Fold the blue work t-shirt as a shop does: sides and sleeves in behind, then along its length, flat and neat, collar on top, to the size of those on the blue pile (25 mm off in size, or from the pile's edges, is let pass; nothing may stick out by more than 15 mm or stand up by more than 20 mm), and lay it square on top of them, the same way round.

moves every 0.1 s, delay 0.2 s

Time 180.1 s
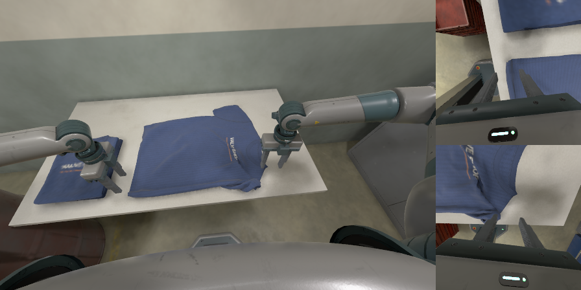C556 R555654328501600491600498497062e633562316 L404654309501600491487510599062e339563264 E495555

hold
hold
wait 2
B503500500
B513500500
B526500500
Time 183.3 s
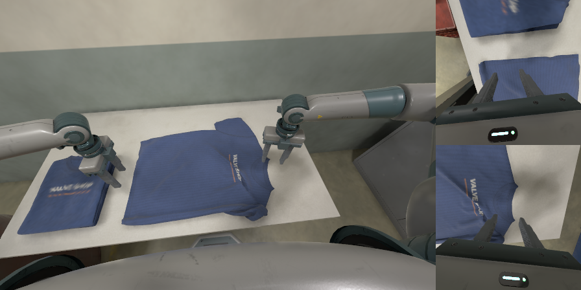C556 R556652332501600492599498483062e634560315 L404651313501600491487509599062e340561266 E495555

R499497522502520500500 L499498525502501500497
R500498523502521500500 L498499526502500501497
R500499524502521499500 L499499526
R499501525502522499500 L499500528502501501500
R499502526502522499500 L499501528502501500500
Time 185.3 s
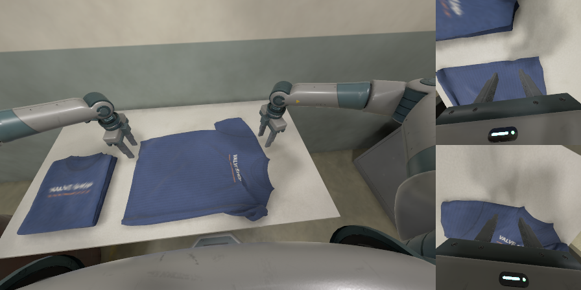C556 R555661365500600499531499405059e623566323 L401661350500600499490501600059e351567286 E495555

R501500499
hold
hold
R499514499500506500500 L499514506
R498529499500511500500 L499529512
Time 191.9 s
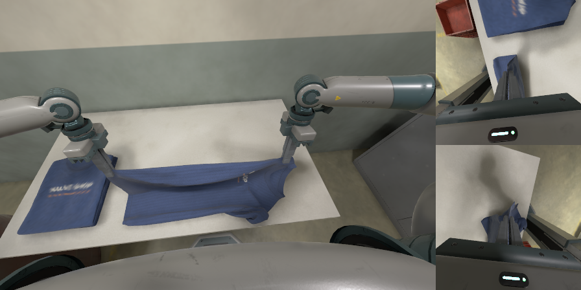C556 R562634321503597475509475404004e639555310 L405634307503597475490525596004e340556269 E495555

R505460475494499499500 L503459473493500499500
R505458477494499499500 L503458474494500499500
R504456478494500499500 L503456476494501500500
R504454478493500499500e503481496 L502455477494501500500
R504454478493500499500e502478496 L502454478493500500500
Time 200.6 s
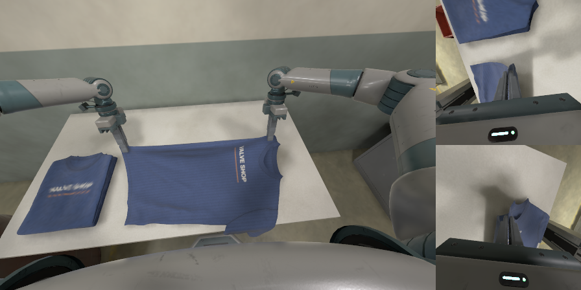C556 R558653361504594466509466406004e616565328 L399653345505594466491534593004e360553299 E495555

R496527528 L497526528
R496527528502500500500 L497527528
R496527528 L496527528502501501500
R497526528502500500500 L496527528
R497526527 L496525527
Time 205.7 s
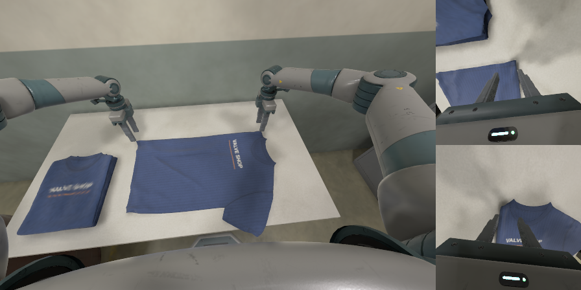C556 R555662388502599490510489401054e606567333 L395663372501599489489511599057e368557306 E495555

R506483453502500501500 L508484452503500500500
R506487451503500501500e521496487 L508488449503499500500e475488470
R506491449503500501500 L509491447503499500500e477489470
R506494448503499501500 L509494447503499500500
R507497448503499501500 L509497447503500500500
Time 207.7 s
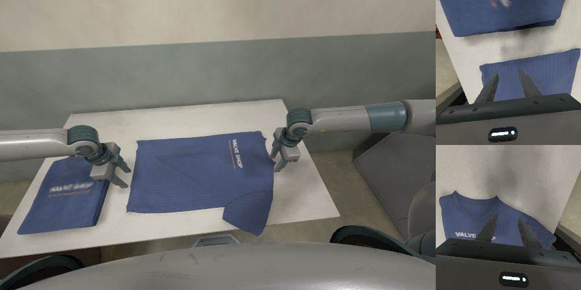C556 R562662333500600500512500401057e638566309 L404662315500600500489500599057e342555272 E495555

hold
R500500500 L500499500
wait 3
R500499499
hold
hold
R500514499 L500514497
R501529498 L501529495
R501540497 L501540493
R502542497e492520503 L501541493
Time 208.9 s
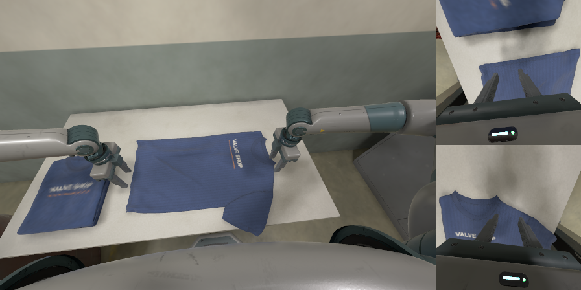C556 R561662334500600500512500401057e638566310 L404663316500600500489500599057e342556273 E495555

R501538498 L501537493
R501533497 L501533493
R501528498 L501528495
R501523498 L501523497
R501518499 L500517498
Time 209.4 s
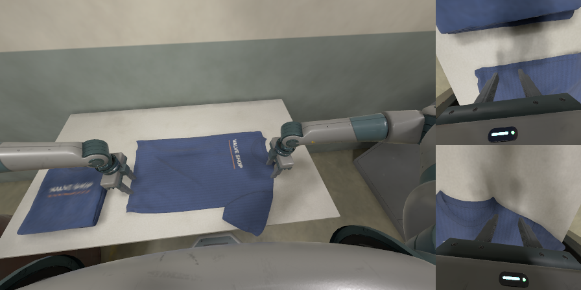C556 R562678333500600499512499401057e635574310 L404678313500600499489501599057e344563276 E495555

R500512499 L500512499
R500507499 L500507499
R500503499500500500494 L500503499500500500494
R500501500 L500501500
R500500501500500500495 L500501502500500500490
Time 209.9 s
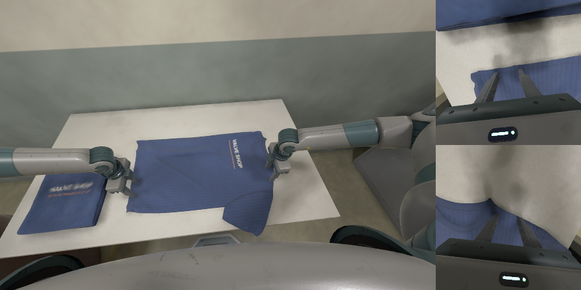C556 R562685333500600500512500401057e634578310 L404685313500600500489500599057e346567277 E495555

R500500503 L500501503500500500496
R500500503500500500495 L500501503500500500497
R500500504 L500501503
R500500504500500500495 L499501504500500500490
R500500504 L499501504
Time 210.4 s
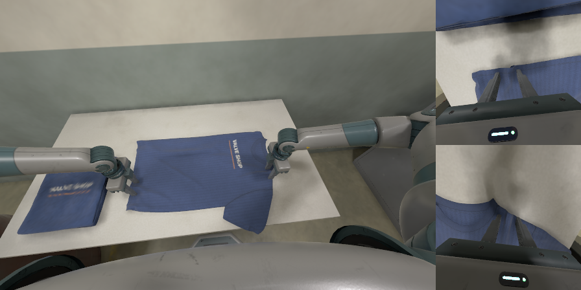C556 R562685334500600500512500401041e633578311 L404685314500600499489501599045e346567278 E495555

R500500504500500500495 L499501503500500500497
R500500504 L499501503
R500500504500500500495 L499501503500500500494
R500500504 L499501504
R500500503500500500495 L499501504501500500496
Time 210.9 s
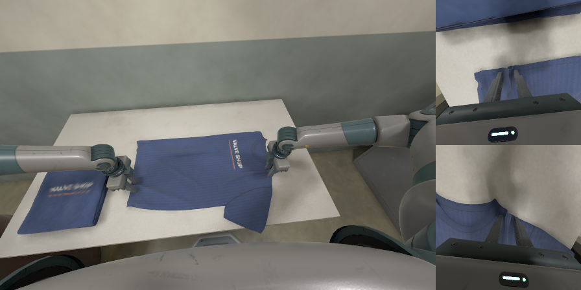C556 R562685335500600500512500401031e633578312 L404685316500600499489501599032e346567279 E495555

R499500503 L499501504
R499500503500500500495 L499501503501500501494
R499500504 L499501503e503498506
R500500504500500500495 L499501503500500500495
R500500504 L499501504
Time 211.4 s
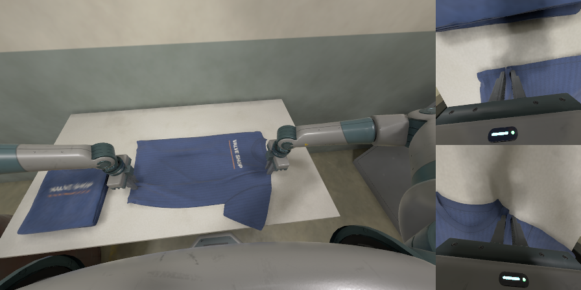C556 R561685337500600499512499401016e632578312 L404685317500600500489500599016e347567279 E495555

R500501504501500500497 L500501504500500500497
R500501504 L500501504
R500500503501500500495 L500501503500500500495
R500500503 L500501503
R500500503
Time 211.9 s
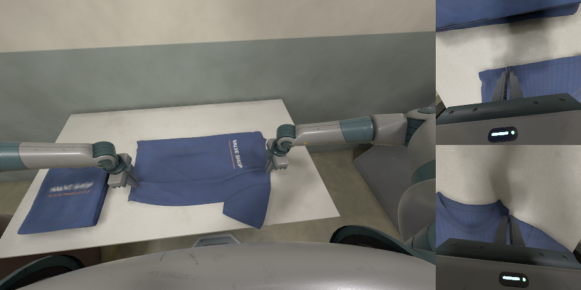C556 R561685338500600500512500401008e632578313 L404685319500600500489500599009e347567281 E495555

L500501502
hold
hold
hold
hold
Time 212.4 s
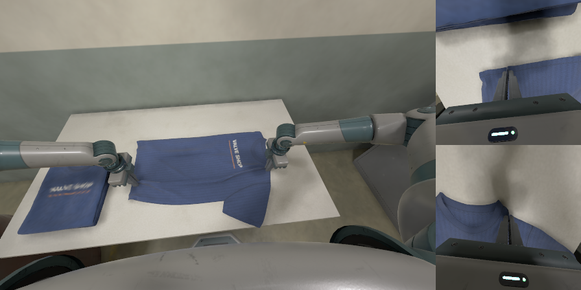C556 R561685339499600500512500401004e632578313 L404685320500600500488500599005e348567281 E495555

hold
R499494505 L499494505
R499486510 L498487510
R498479516 L497480515
R498475518 L497476518
R498473520e495483510 L497473521
R498471523 L497471523501500501500
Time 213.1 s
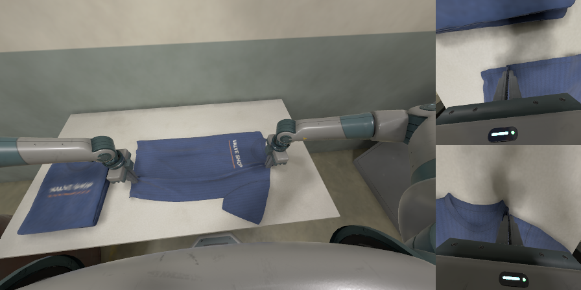C556 R561681342500600500512500401004e632576313 L403682323500600500488500599005e348565281 E495555

R497470525501500500500 L497469527
R497469527 L497469528
R497468528502500500500 L496468530501500500500
R497467529 L496468530502500500500e505482510
R497467528 L496467530
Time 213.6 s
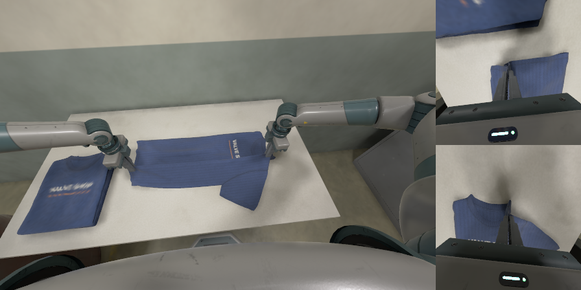C556 R559670352499600501512501401004e630570316 L402670333500600501488499599005e348559283 E495555

R496467528502500500500 L496467530
R497468528 L496467530
R497468528502500500500 L495467530502500501500
R497467529 L496467530
R497467528502500500500 L496467530
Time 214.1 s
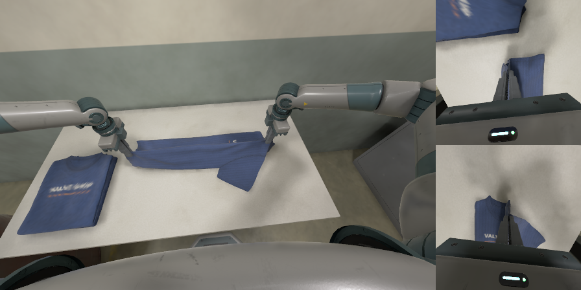C556 R558658364499600503512503401004e628564319 L400658345500600502489498599005e349553286 E495555

R497468528 L496467529502500500500
R497468527502500500500 L496468528
R497469526502500500500e490484509 L496469527502500500500
R498469524503500500500 L496469527503500501500
R497470523503500500500 L497470525503500501500
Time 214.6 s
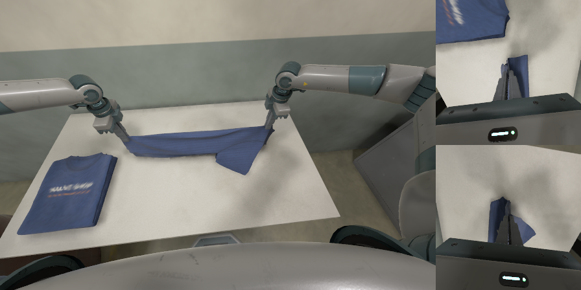C556 R557645375499600505512505401004e625558323 L398645357499600505488495599005e351548289 E495555

R497470522504500500500 L497470525504500501500e509487511
R497471521 L497471523504500501500e508486509
R498471521504500501500 L497471523
R498471521 L497471523504500501500
R498471521504500501500 L497471524
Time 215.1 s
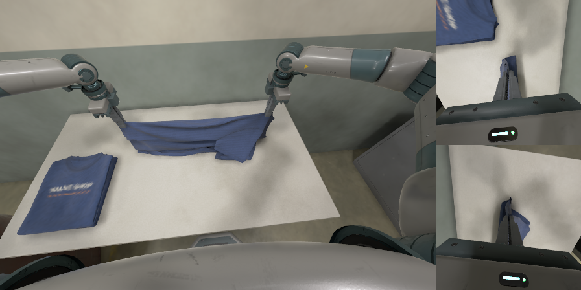C556 R556634384499600509512509401004e622552325 L397634367499600509488491599005e354543291 E495555

R497471521504500500500 L497471524504500500500
R497472520504500500500 L497472523
R498479514 L498479516503500500500
hold
hold
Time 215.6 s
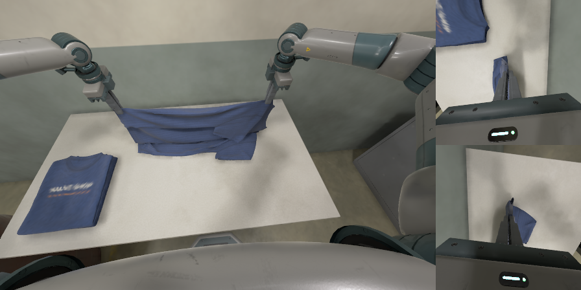C556 R554623393498599513512513402004e619548327 L395624377498599512488487599005e356539294 E495555

hold
hold
hold
hold
hold
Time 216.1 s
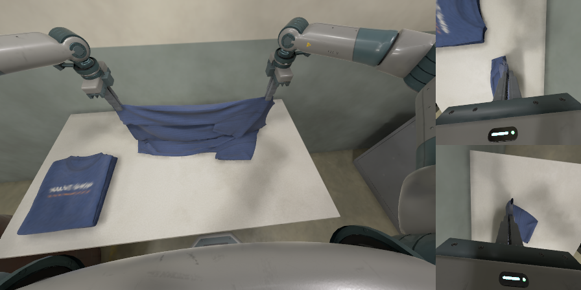C556 R554621394498599514512514402004e619547327 L395622378498599514488486598005e357538295 E495555

hold
hold
hold
hold
hold
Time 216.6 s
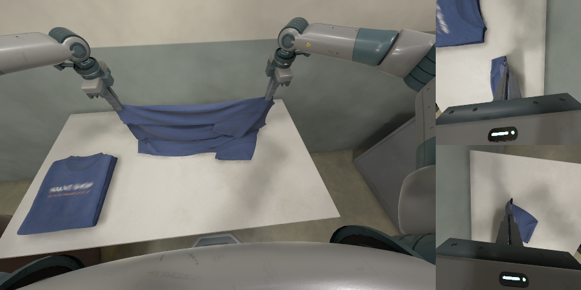C556 R554621394498599514512514402004e619547327 L395622378498599514488486598005e357538294 E495555

hold
hold
hold
hold
hold
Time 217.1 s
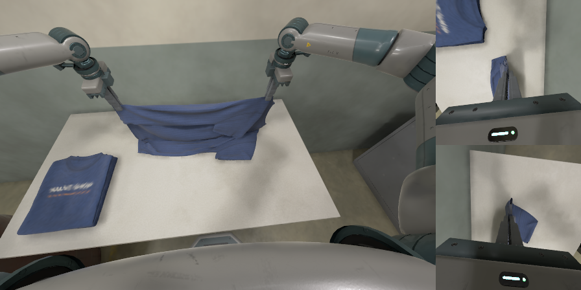C556 R554621394498599514512514402004e619547327 L395622378498599514488486598005e357538294 E495555

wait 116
R501505494501500500500 L501504494
R502511489502500500500 L502510489502500501500
R503516484503500501500 L502516484503500501500
R503518482503500501500 L502518481
R503519480504500501500 L503520479504500500500e491506489
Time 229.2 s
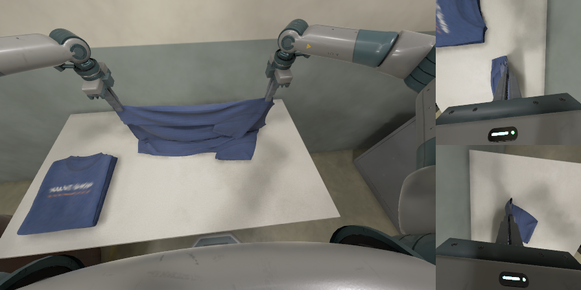C556 R554623393498599514512514402004e619547327 L396623377498599514488486598005e356538294 E495555

R503522479504500501500 L503522477504501500500e491508489
R503523478504500501500 L503523476504501500500
R503524477504500501500 L504524474504501500500
R503525476504500501500e512509490 L504524474504500500500
R504525475504500500500e511512490 L504525473504500501500
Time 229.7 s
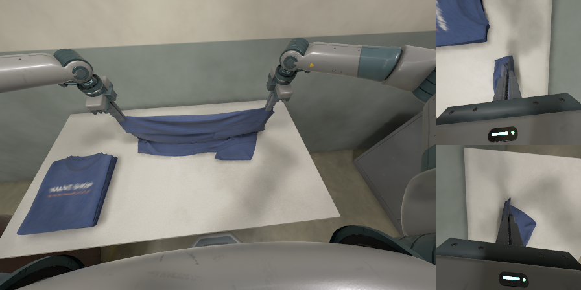C556 R555631386497598519512519403004e625551323 L396631370497598519489481598005e352541289 E495555

R504525475504500500500e511511490 L504525473504500501500
R504525474504500501500 L504525472504500501500
R503526474504500501500 L504525473505500500500
R503525475504500501500 L503525473505500500500
R503525475504500501500 L503525473505500500500
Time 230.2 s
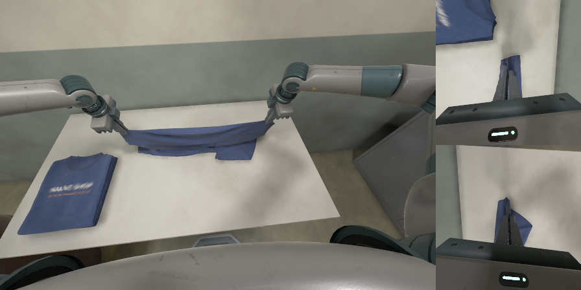C556 R557641377497597525511525404004e630556318 L398642360496597524489475596005e348546283 E495555

R503524476504500501500 L504525473504500500500
R504524475504500501500 L504524474504500501500
R504524476504500500500 L504524474504500501500
R503524476504500500500 L504524474504500501500
R503524477504500500500 L504523475504500500500
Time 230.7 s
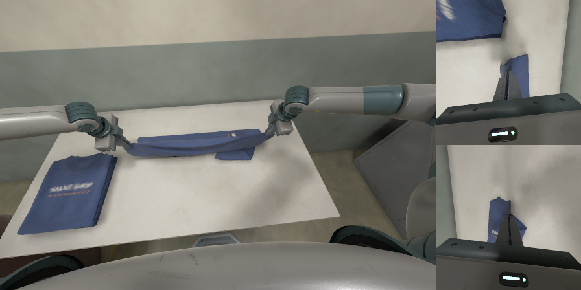C556 R558651368496595530511530405003e635562313 L399652350496595530489470595005e344552277 E495555

R503523477504500501500 L503523475504500500500
R503523477504500501500 L503523475504500500500e497515491
R503523476504500501500e505514490 L504523475504501500500e497515492
R504523476504500501500 L503522475504501500500e498513492
R503522477504500501500 L503522475504500500500e499516492
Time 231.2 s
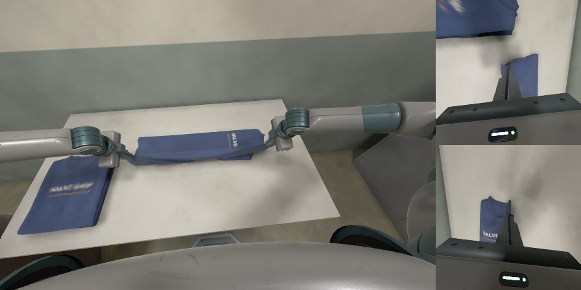C556 R559661359495594535511535407003e638569309 L400661340495594535489465593005e342559273 E495555

R503523477504500500500 L503522475504500501500
R502522477504500500500 L504523475504500501500
R503522478504500500500 L504522475504500501500
R503521479504500501500 L503521477
R503519480 L503519479504500500500
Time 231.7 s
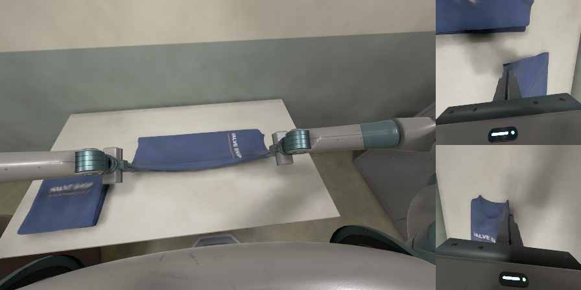C556 R560670350495592540511540409003e640575305 L402670331495592540490460591005e341565269 E495555

R503517482503500501500 L503517481
R502514484503500500500 L502514483503500500500
R502512486503500500500 L502511486503500500500
R501510488 L501509488
R500509490502500501500e503517486 L501509490502500501500
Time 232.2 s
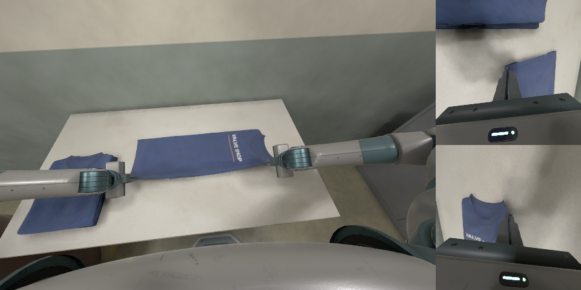C556 R561678343494590543510544411003e641581301 L403678323494590543489456589005e341571266 E495555

R501507491502500501500e506523477 L501507491502500501500
R502505493502500500500e506522478 L501505493
hold
hold
hold
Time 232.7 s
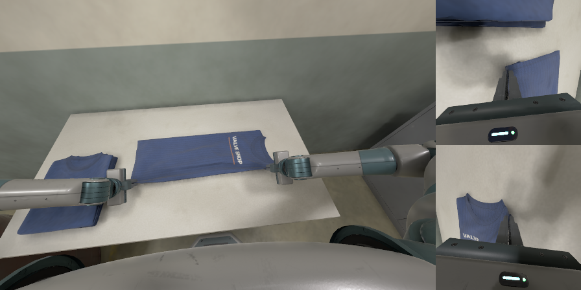C556 R561682339493589545510546412003e643588295 L403682319493589546490454588005e341575264 E495555

hold
hold
hold
hold
Re501506494
Re502512487
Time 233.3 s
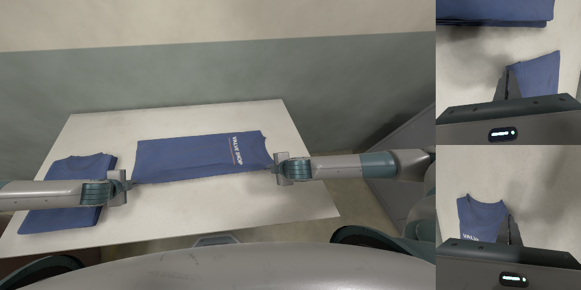C556 R562682339494588546510547412003e643590293 L403682319493589546490454588005e341575264 E495555

Re502518482
Re502520479
Re502521479
Re501521479
Re500521479
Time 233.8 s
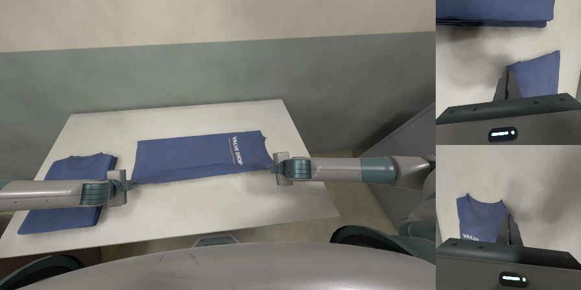C556 R562682339494589546510546412003e644594289 L403682319493589546490454588005e341575264 E495555

Re499521478
Re498522478
Re496523477
Re495524477
Re494524477
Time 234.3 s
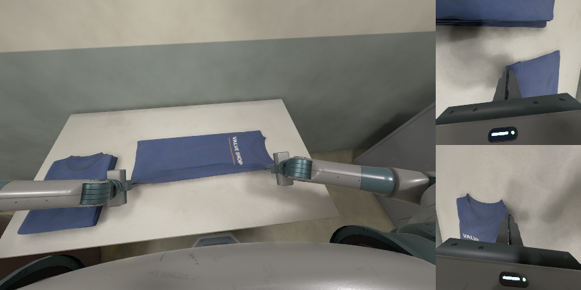C556 R562682339494589546510546412003e644602280 L403682319493589546490454588005e341575264 E495555

Re493524476
Re492525476
Re490526475
Re488526475
Re486527474
